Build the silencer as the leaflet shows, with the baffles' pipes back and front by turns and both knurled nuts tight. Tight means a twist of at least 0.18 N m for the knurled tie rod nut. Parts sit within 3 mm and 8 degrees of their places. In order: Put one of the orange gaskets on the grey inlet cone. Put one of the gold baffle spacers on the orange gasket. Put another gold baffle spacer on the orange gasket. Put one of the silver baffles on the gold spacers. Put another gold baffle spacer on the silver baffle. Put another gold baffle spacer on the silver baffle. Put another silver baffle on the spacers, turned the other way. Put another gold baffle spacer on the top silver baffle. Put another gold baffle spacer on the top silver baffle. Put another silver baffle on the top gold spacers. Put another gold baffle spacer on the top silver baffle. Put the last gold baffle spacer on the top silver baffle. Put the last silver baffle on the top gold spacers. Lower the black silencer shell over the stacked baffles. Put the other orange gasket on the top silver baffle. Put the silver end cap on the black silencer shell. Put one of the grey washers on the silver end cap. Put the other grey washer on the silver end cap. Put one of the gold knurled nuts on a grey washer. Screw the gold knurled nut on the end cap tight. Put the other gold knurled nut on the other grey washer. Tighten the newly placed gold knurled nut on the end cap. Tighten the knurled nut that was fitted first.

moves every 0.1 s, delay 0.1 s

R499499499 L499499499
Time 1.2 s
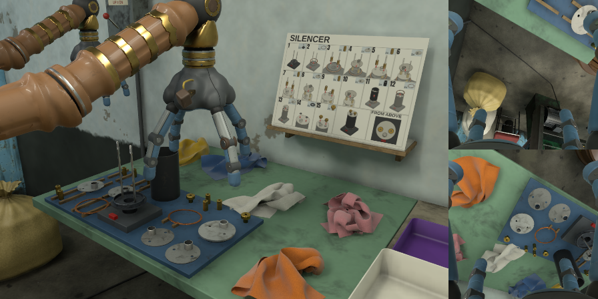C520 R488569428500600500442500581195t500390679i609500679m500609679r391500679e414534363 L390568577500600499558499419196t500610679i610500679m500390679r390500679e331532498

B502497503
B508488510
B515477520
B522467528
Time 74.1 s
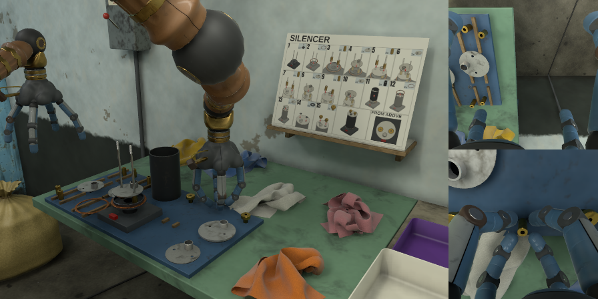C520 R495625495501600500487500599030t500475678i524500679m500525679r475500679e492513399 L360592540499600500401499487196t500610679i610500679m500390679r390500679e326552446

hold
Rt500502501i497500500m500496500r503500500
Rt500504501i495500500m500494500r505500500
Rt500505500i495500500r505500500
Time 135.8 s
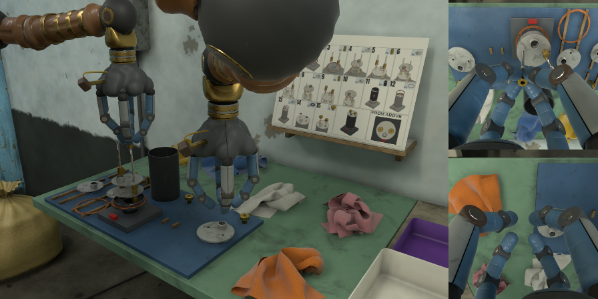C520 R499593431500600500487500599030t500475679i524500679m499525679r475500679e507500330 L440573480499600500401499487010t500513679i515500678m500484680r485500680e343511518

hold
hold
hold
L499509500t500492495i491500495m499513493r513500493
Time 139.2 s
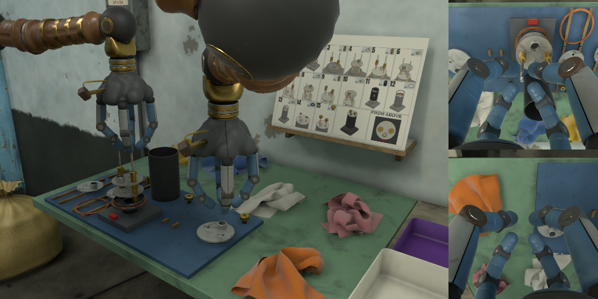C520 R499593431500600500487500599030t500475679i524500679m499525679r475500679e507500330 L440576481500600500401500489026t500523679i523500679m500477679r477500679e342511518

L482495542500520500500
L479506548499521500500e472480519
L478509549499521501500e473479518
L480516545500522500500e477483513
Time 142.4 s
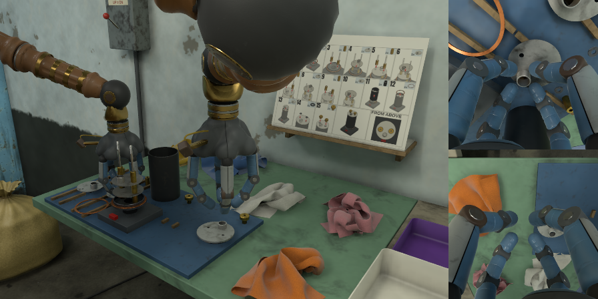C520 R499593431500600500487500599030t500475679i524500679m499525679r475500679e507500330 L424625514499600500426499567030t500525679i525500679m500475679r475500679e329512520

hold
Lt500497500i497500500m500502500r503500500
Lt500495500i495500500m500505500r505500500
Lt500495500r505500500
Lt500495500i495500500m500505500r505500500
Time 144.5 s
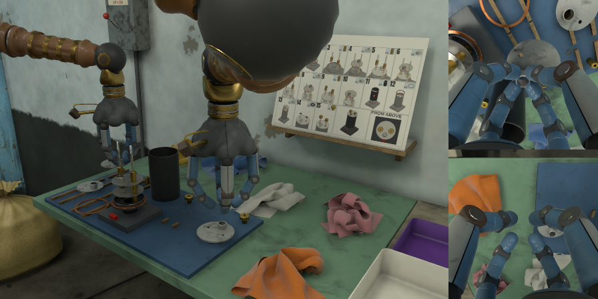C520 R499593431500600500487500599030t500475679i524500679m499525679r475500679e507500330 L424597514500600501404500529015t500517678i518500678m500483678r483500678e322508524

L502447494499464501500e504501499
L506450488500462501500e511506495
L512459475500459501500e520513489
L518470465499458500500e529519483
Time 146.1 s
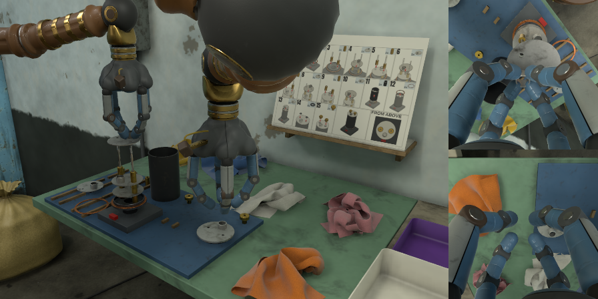C520 R498593431500600500487500599030t500475679i524500679m499525679r475500679e507500330 L439572488500600499439499420015t500517678i518500678m500483678r484500678e339519513

L498504501
L498504500
L498504499
L498504499
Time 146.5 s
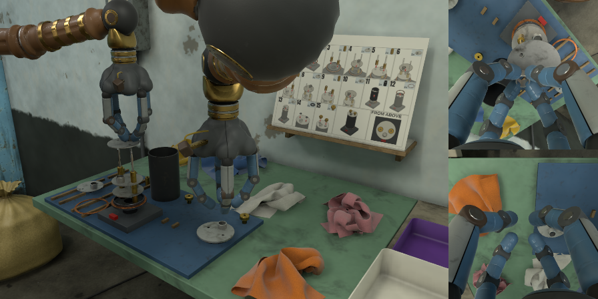C520 R499593432500600500487500599030t500475679i524500679m499525679r475500679e507500330 L439574488500600499437499423015t500517678i518500678m500483678r484500678e338519513

hold
L498503499
hold
hold
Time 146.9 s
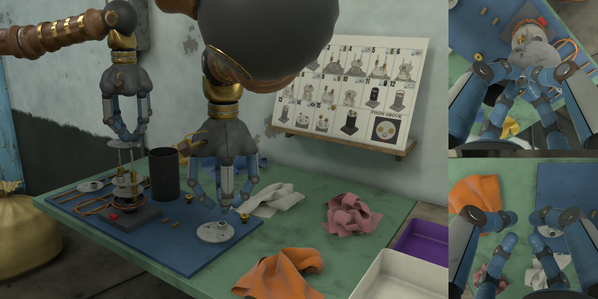C520 R499593431500600500487500599030t500475679i524500679m499525679r475500679e507500330 L439575488500600499437499423015t500516678i518500678m500482678r484500678e338519513

L498500499
L498497499i472500481m500527482r526501482
L498495499
L499494499
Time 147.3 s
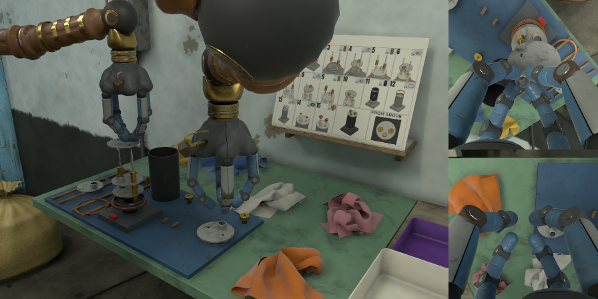C520 R499593432500600500487500599030t500475679i524500679m499525679r475500679e507500330 L439574488499600499437499423015t500517678i518500678m501483678r484500678e338519513

L499495499
hold
hold
Li472498481m499526483r526502483
L498499501500499500500
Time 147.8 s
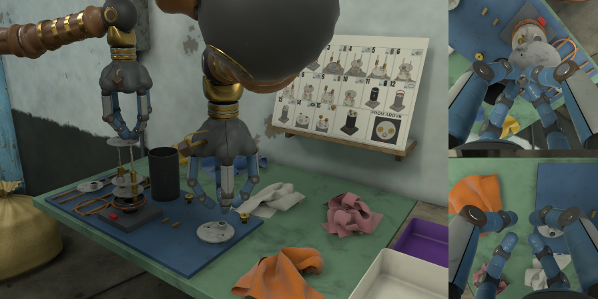C520 R499593431500600500487500599030t500475679i524500679m499525679r475500679e507500330 L439573488500600499437499423014t500517678i518501678m501483678r484500678e339519513

L498500501500493500500e501500500
L498500500500487500500e501498502
L498500500500491500500e502494506
L498500500500497500500e502491508
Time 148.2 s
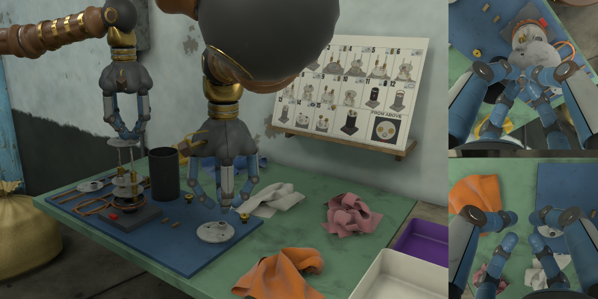C520 R499593431500600500487500599030t500475679i524500679m499525679r475500679e507500330 L439573488499600499445499417015t500517678i518500678m501483678r484500678e338519513

L498503501e501494505
L498505500
L498505500
L498504499
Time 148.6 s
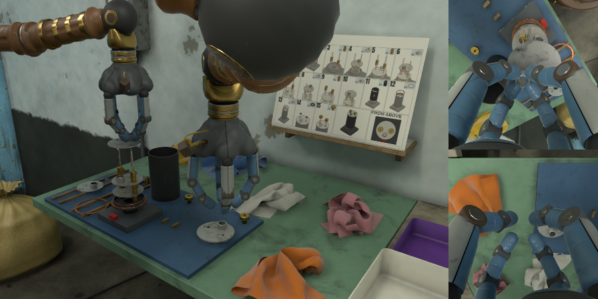C520 R499593432500600500487500599030t500475679i524500679m499525679r475500679e507500330 L439575488499600499447499415015t500517678i518500678m501483678r484500678e338517515

hold
hold
hold
L498509500
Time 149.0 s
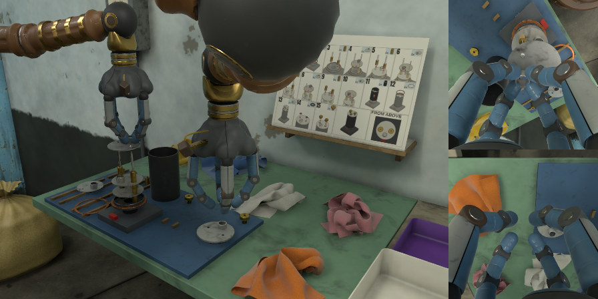C520 R499593431500600500487500599030t500475679i524500679m499525679r475500679e507500330 L439576488499600499447499415015t500517678i518500678m501483678r484500678e338517514

L499520499499501499500
L499528499
L500529499t501482489i471498481r525503484e500506494
L500525499e501504496
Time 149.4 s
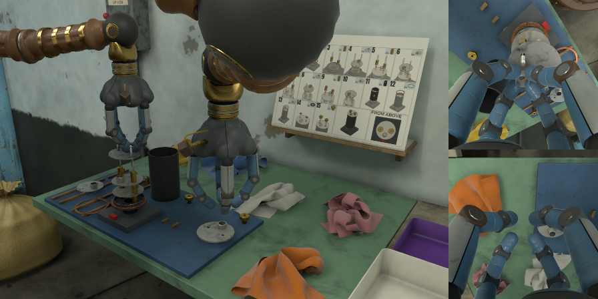C520 R499593431500600500487500599030t500475679i524500679m499525679r475500679e507500330 L439583488500600498446498416015t500516678i518500678m501482678r484500678e337520512

L499516499
L499508499t501482488i471498480m498526483
Lt501482488
Lt501482489
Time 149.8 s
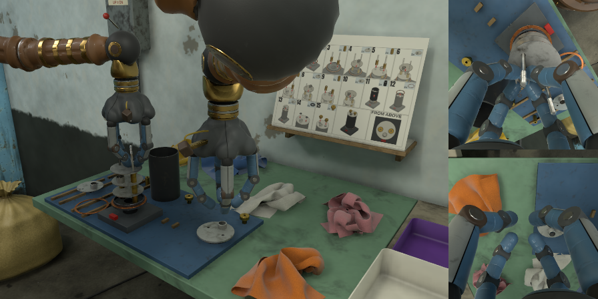C520 R499593432500600500487500599030t500475679i524500679m499525679r475500679e507500330 L439592488500600498446498416015t500516678i518500678m501483678r484500678e337521511

Lt501482489
L499499499500500500500t501486492i477499486m499520488r519502489
Lt500495498i492499496m500507497r507501497
Lt500501500i501500500m500499500r499500500
Lt500501500m500499500
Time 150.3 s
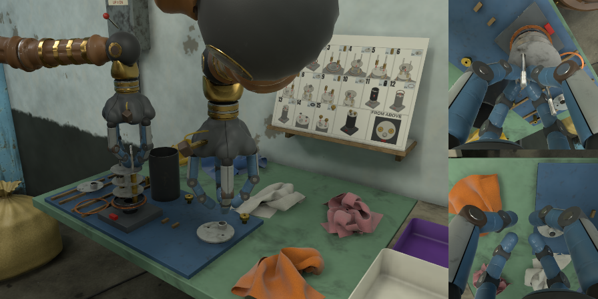C520 R499593432500600500487500599030t500475679i524500679m499525679r475500679e507500330 L439592488499600498446498416015t500517678i518500678m500482678r483500678e337521510

Lt500502499i502500499m500499499r499500499
Lt500502499i502500499m500498499r499500499
Lt500504499i504500500m500496499r497500499
Lt500503500
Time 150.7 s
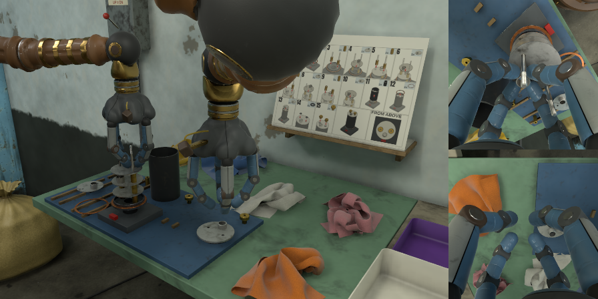C520 R499593431500600500487500599030t500475679i524500679m499525679r475500679e507500330 L439592488500600498446498416020t500519678i520500678m500480678r480499678e337521510

Lm500498500r498501499
Lr498501500
L498496500t500502501i501500500m500499501r498500501
L498484500r498500501
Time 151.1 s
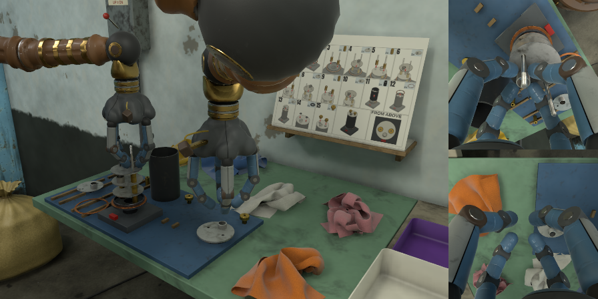C520 R499593431500600500487500599030t500475679i524500679m499525679r475500679e507500330 L439592488500600498446498416026t500522678i523500678m500477678r477500678e337521510

L498469500i501500500
L498457500500501500500e506486512
L497454503500503500500e507482515
L492472518500509500500
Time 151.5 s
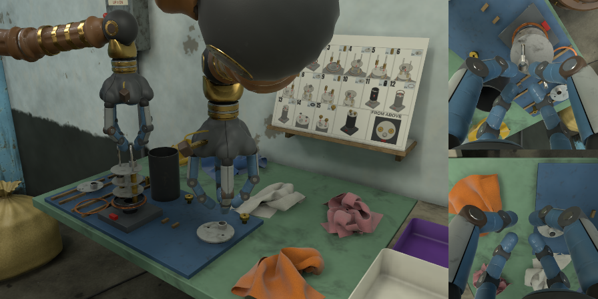C520 R499593431500600500487500599030t500475679i524500679m499525679r475500679e507500330 L439577488500600499445499416029t500524678i524500678m500476678r476500678e337518513

L485496534500515500500
L481512543500517501500
L479520544500516500500e477488513
L480524544500515500500e478489511
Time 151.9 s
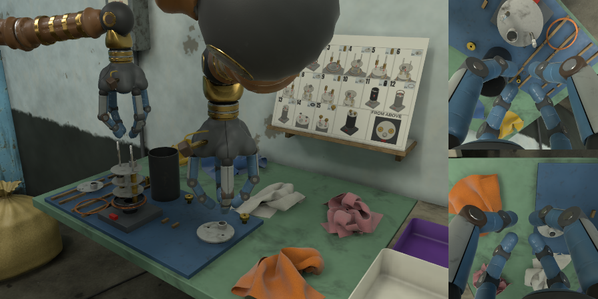C520 R498593432500600500487500599030t500475679i524500679m499525679r475500679e507500330 L433577503499600499429499430029t500524678i524500678m500476678r476500678e331512520

L481524544500514500500e481490509
L482523542500514500500e484491508
L482523542501514500500e486491507
L482523543501515499500e488491506
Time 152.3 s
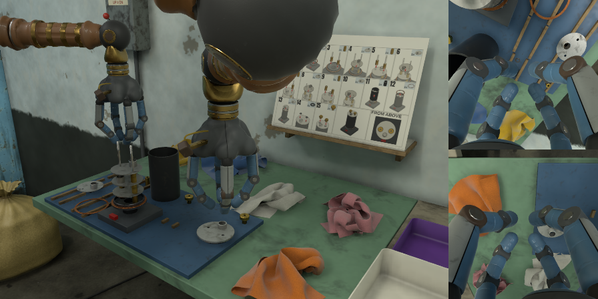C520 R499593431500600500487500599030t500475679i524500679m499525679r475500679e507500330 L425588522499600499415499448029t500524678i524500678m500476678r476500678e322508524

L481522544500515499500e490491506
L481522544500514500500e494492506
L482523543501514500500e498493505
L484526540501515499500
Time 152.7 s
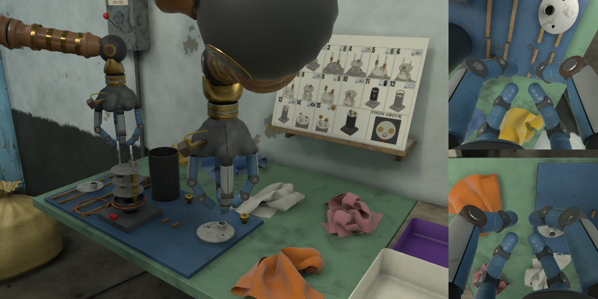C520 R498593432500600500487500599030t500475679i524500679m499525679r475500679e506500330 L418598541499600499405499468029t500524678i524500678m500476678r476500678e317504527

L487528535501515499500
L491530521501511500500
L496528508501506500500
L499517501
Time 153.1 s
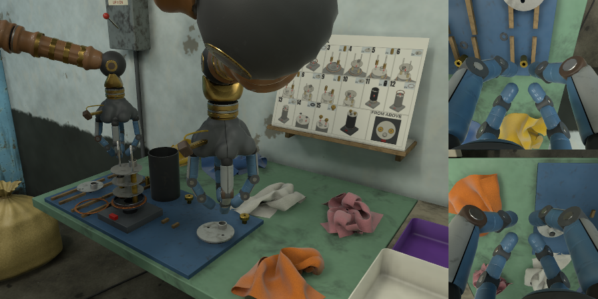C520 R498593432500600500487500599030t500475679i524500679m499525679r475500679e507500330 L413611553499600499401499486029t500524678i524500678m500476678r476500678e318504527

hold
L499500498
hold
L499499499
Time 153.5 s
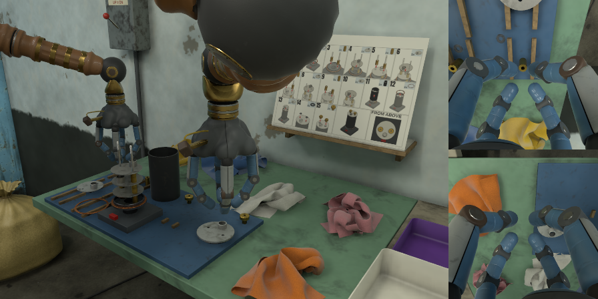C520 R498593432500600500487500599030t500475679i524500679m499525679r475500679e507500330 L413614554499600500401499487029t500524678i524500678m500476678r476500678e319506525

hold
hold
L500499499
hold
hold
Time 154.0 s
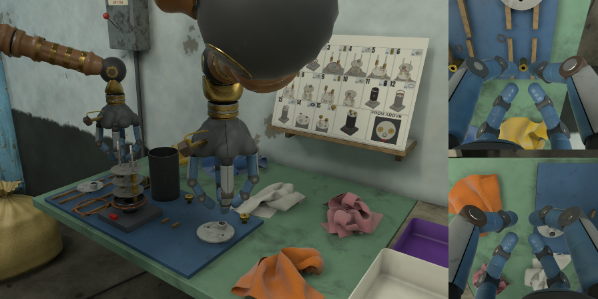C520 R498593432500600500487500599030t500475679i524500679m499525679r475500679e507500330 L413614554499600500401499487029t500524678i524500678m500476678r476500678e319506525

hold
L499512499
L500525499e513507495
L500527499
L500520500t500501500
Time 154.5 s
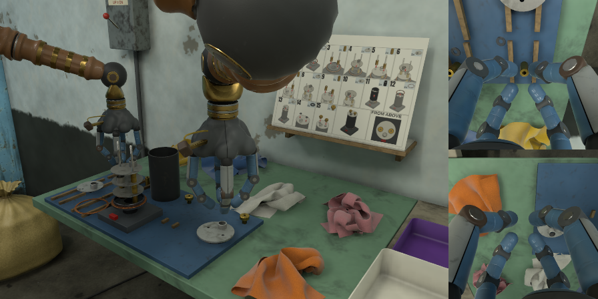C520 R498593432500600500487500599030t500475679i524500679m499525679r475500679e507500330 L413618553499600499401499487029t500524678i524500678m500476678r476500678e322507524

L499511499
hold
hold
hold
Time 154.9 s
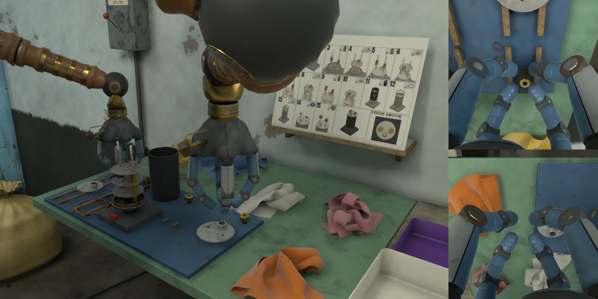C520 R499593432500600500487500599030t500475679i524500679m499525679r475500679e507500330 L413625553499600500401499487030t500525678i524500678m500476678r476500678e324510523

Lt500498500i498500500m500502500r502500500
Lt500496500i496500500m500504500r504500500
Lm500504500
L499499500t500496500i496500500m500504500r504500500
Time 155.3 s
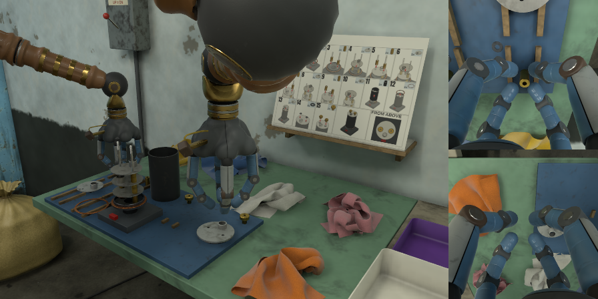C520 R498593432500600500487500599030t500475679i524500679m499525679r475500679e507500330 L413625553499600500401499487028t500524678i524500678m500476679r476500678e324510523

Lt500496500i496500500m500505500r504500500
Lt500496500i496500500r504500500
Lt500496500i495500500m500505500r505500500
Lt500496500i495500500m500505500r505500500
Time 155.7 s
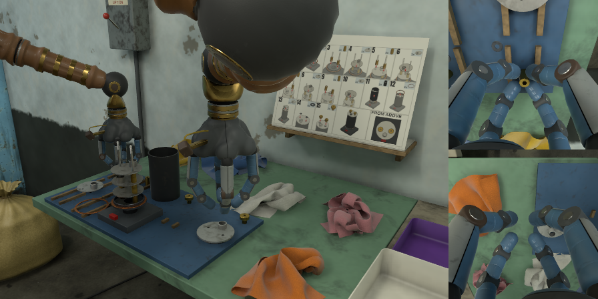C520 R498593432500600500487500599030t500475679i524500679m499525679r475500679e507500330 L413625553499600500401499487017t500518679i518500679m500482679r482500679e324510523

L499497499t500496500i495500500m500505500r505500500
L499486500t500499500i498500499m500502499r502500499
L499473499t500496497i494500495m500507495r507500495
L500461494t500494496i491500494m500510494r510500494e490485510
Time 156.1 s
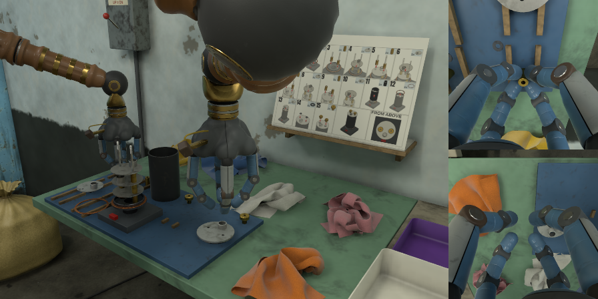C520 R499593432500600500487500599030t500475679i524500679m499525679r475500679e507500330 L413623553499600500401499487012t500516680i516500680m500484680r484500680e323509523

L502456486m500509495e490483511
L505458475
L509464462
L510468456r508500495
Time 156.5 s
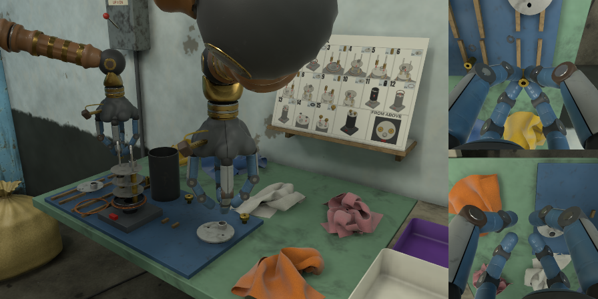C520 R498593432500600500487500599030t500475679i524500679m499525679r475500679e506500330 L415605548500600500401500487011t500515678i515500678m500485679r485500679e317503527

L510471454e505497502
L511472454e509497503
L512472454e512498502
L512472454
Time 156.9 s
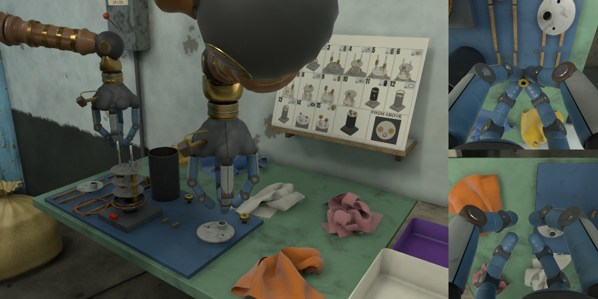C520 R498593431500600500487500599030t500475679i524500679m499525679r475500679e507500330 L420592529500600501401500487011t500515678i515500678m500485679r485500678e317502528

L511471454
L510472454
L510473454
L511474454e525499499
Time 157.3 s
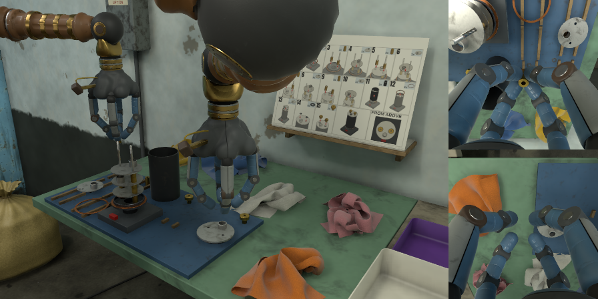C520 R499593432500600500487500599030t500475679i524500679m499525679r475500679e507500330 L425580509500600500401500487011t500515678i515500678m500485679r485500678e322502528

L511475456e526498499
L508485464i493501496r508499496e522501497
L505495474
L501500487
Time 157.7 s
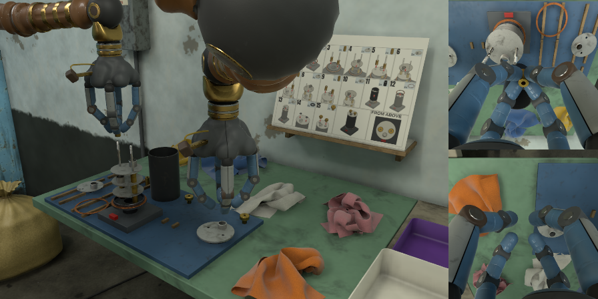C520 R499593431500600500487500599030t500475679i524500679m499525679r475500679e507500330 L430570491499600500401499487011t500515678i515500678m500485679r485500678e332502527

hold
hold
hold
hold
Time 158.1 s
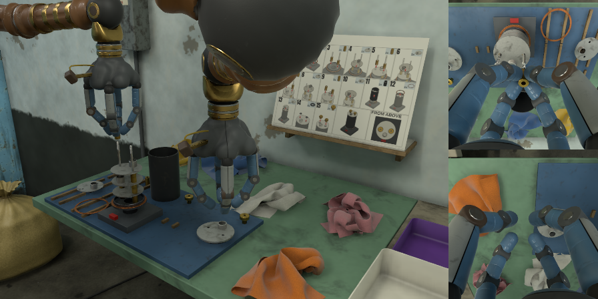C520 R499593432500600500487500599030t500475679i524500679m499525679r475500679e507500330 L431571487499600500401499487011t500515678i515500678m500485679r485500678e334503526

hold
hold
hold
L498500500
hold
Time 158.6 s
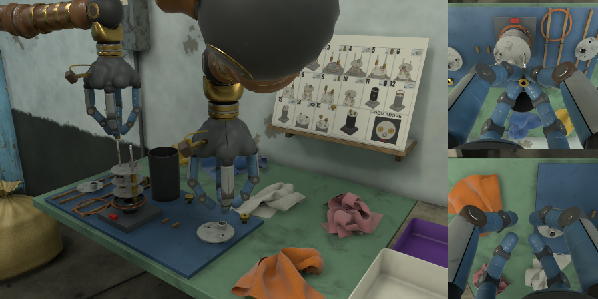C520 R499593431500600500487500599030t500475679i524500679m499525679r475500679e507500330 L431571487499600500401499487011t500515678i515500678m500485679r485500678e334503526

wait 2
L498500499
L497501499
L497502500
L498504500
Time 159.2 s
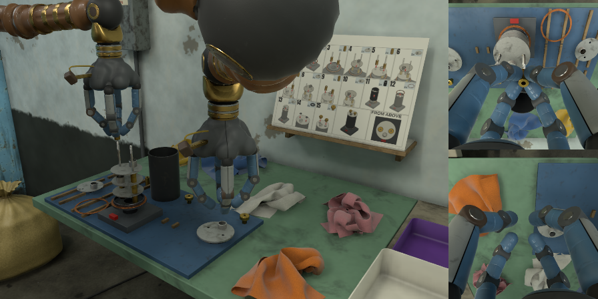C520 R499593431500600500487500599030t500475679i524500679m499525679r475500679e507500330 L430571487499600500401499487011t500515678i515500678m500485679r485500678e333503526

L498505500
L498504499
L498503500
hold
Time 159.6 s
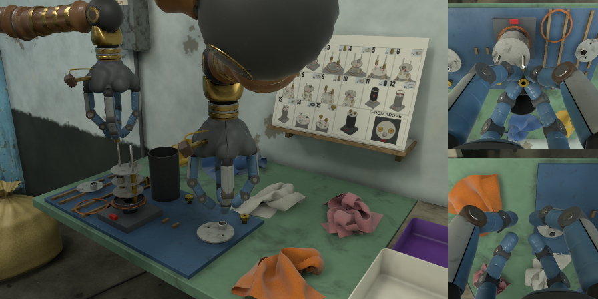C520 R499593431500600500487500599030t500475679i524500679m499525679r475500679e507500330 L430573487499600500401499487010t500515678i515500678m500485678r485500678e333504526

L498502500
hold
hold
L499499500
L499497500
